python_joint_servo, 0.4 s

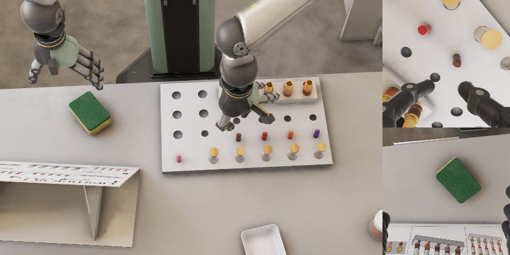R joints -34 142 36 124 -57 27 73, 451 -251 1076, 0 0 -100, 0 100 0, 126, tips 0 -75 145, 23 74 147, 0 74 147, -23 74 147. L joints 112 24 -119 101 -70 18 -65, 521 133 982, -4 4 -100, 65 -75 -6, 26, tips 0 23 145, 23 -101 130, 0 -21 146, -23 -98 133. Torso joints 764. Base. Camera 1197 31 2255, -46 0 -89, 3 100 -2
right.servo_j([-0.587, 2.477, 0.626, 2.161, -0.989, 0.477, 1.277])
right.gripper.move(0.126)
right.move_thumb(0.000, -0.075, 0.145)
right.move_index(0.023, 0.074, 0.147)
right.move_middle(0.000, 0.074, 0.147)
right.move_ring(-0.023, 0.074, 0.147)
left.servo_j([1.952, 0.413, -2.074, 1.756, -1.220, 0.306, -1.131])
left.gripper.move(0.026)
left.move_thumb(0.000, 0.023, 0.145)
left.move_index(0.023, -0.101, 0.130)
left.move_middle(0.000, -0.021, 0.146)
left.move_ring(-0.023, -0.098, 0.133)
torso.move(0.764)
base.move(0.000, 0.000, 0.000)

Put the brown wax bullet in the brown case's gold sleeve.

right.servo_j([-0.586, 2.475, 0.626, 2.162, -0.989, 0.478, 1.278])
left.servo_j([1.911, 0.390, -2.099, 1.675, -1.195, 0.290, -1.182])
left.move_index(0.023, -0.102, 0.129)
left.move_middle(0.000, -0.020, 0.146)
left.move_ring(-0.023, -0.102, 0.130)
